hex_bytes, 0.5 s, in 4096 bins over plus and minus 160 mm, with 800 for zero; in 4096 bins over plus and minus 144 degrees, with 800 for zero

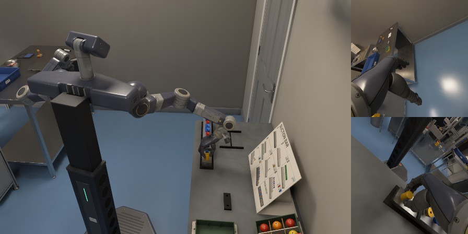R 161 1098 1221, 0 100 -1, -100 0 -5, 18, tips 16 29 124, 25 62 126, 6 64 125, -10 43 56, -22 41 51. L -701 838 1704, 0 100 0, 25 0 -97, 96, tips 15 12 123, 21 -106 124, 4 -106 125, -13 -107 122, -28 -104 102. Base. Camera 2023, -1 56 83, 100 2 0

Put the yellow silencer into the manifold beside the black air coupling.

80380880D8077FE659A538007948067F988D8067FE8648078027E98368087E78338058057FD800800800000800800800800800800800800800800800800800800800800800800
